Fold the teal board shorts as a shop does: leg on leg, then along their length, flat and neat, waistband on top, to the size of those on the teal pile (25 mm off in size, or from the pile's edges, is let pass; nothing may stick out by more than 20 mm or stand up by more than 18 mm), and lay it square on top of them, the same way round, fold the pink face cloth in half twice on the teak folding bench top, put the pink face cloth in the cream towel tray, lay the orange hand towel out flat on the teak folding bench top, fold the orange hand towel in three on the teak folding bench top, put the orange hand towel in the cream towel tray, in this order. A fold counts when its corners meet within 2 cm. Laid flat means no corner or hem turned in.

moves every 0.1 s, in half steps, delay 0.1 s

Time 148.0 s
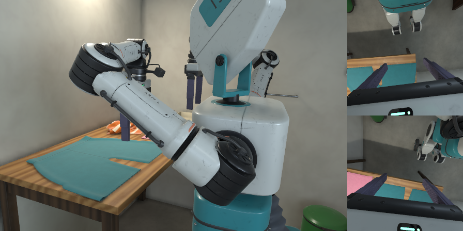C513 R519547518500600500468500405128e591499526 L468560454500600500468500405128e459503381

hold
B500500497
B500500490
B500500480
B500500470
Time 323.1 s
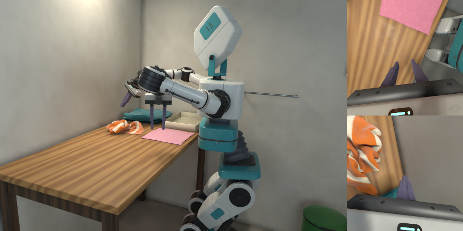C513 R410586692446582517440447560000e520528695 L479587565500600500600500509045e477518490

R505504531485532505500
R505504531485532505500
R504506529485530505500
R503508527483528505500
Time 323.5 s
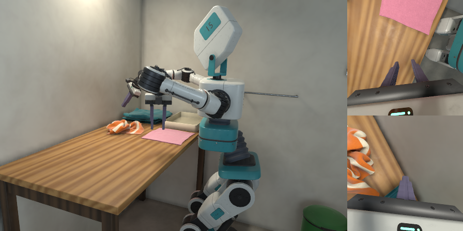C513 R411587699447583520458454579000e521529696 L479587565500600500600500509045e477518490

R501510523483528505500
R501512522485526505500e500502500
R501512522485526506500e501502502
R500510524484526507500e502506504
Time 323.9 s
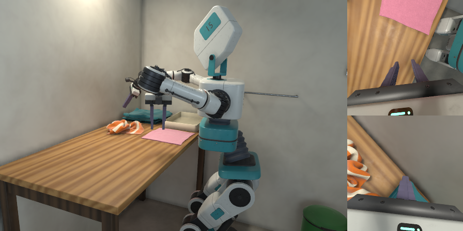C513 R411589705449583521481465592000e521530697 L479587565500600500600500509045e477518490

R500512524483526505500
R500512524483526505500
R501514522485526506500
R501512523485528506500
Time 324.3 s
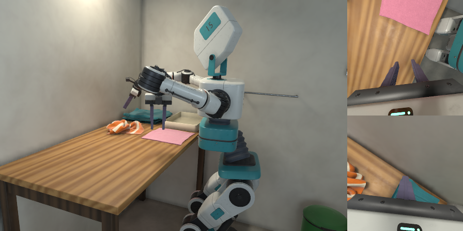C513 R411592710449584520502478597000e521532697 L479587565500600500600500509045e477518490

R501510523484528507500
R500512524484526507500
R500512524483526505500
R499512522483526505500
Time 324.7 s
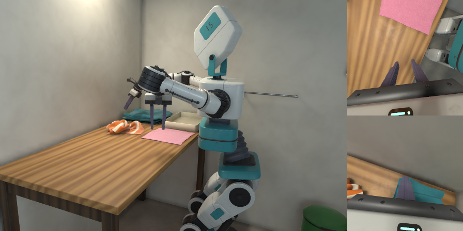C513 R412595716449584520523491597000e521534698 L479587565500600500600500509045e477518490

R500516520485524506500
R501536513493516503500
R501554506
R500550500500500500500
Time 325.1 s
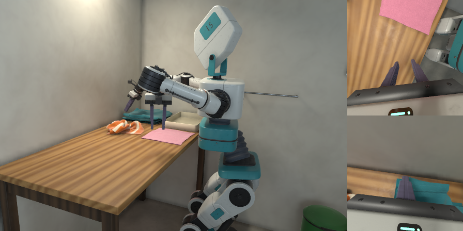C513 R412599719450584520537500593000e520537698 L479587565500600500600500509045e477518490

R500532500
R500518500
R501514497
R503514497
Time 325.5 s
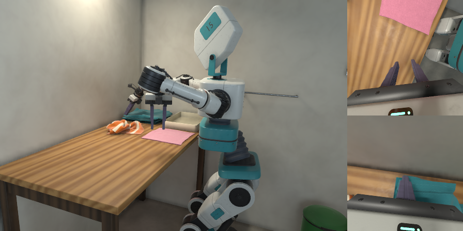C513 R412606719449583521538500593000e520540698 L480587565500600500600500509045e477518490

R506514493
R509514490
R510514489
R510514489
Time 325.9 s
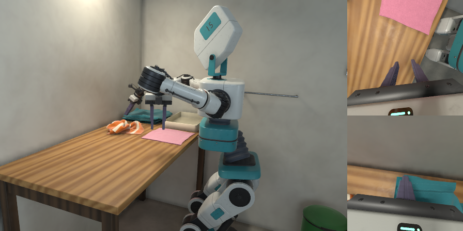C513 R412606718448583521538500593000e521540699 L480587565500600500600500509045e477518490

R510514489
hold
hold
R505516498
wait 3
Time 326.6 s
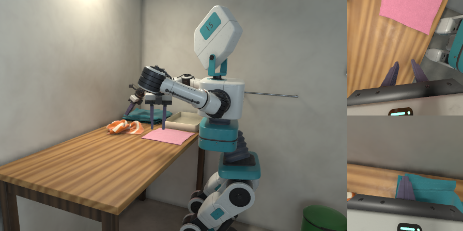C513 R413606717448583521538500593000e522540700 L480587565500600500600500509045e477518490

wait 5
R505510498
R505486498
R507460501
R510454522502502499500
R517468543504502500500
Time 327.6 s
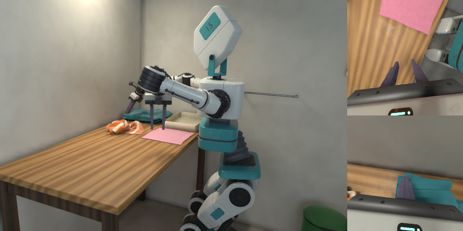C513 R414601718449584521538500593000e523538700 L479587565500600500600500509045e477518490

R521480554504502500500
R522480556505504502500
R521480554507504501500
R521482554506504499500e517492508
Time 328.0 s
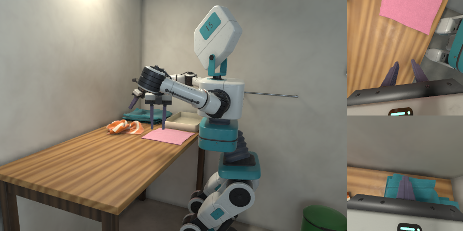C513 R418596728449583525540497592000e527536703 L479587565500600500600500509045e477518490

R520488557504504500500e514492507
R522496560504502500500
R524500559506504499500
R524502559506504499500
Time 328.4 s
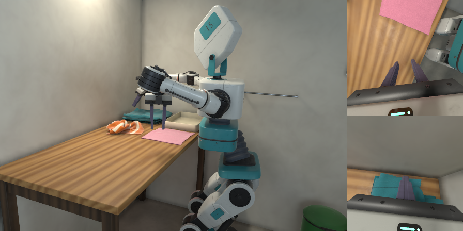C513 R424594742450581530542493590000e530535705 L479587565500600500600500509045e477518490

R522500560506504499500
R520500557
R513498534503502501500
hold
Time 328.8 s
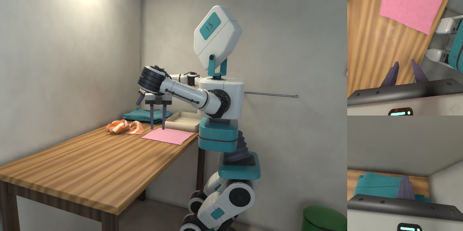C513 R429594755451580534544489589000e532537706 L479587565500600500600500509045e477518490

hold
hold
R492512506
R484524509501500497500
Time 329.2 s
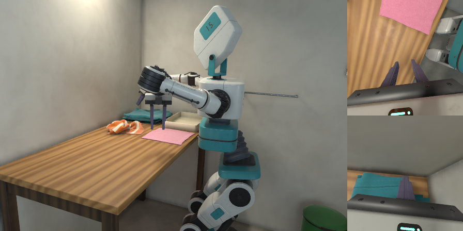C513 R429594755451580535545489589000e533537706 L479587565500600500600500509045e477518490

R487540506
R495548502
R498546501
R500536500
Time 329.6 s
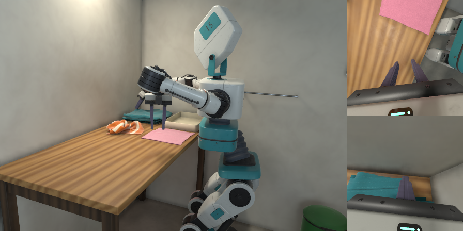C513 R427603756452580535544488589000e528541704 L479587565500600500600500509045e477518490

R500520500
hold
hold
R502506499
R502508499
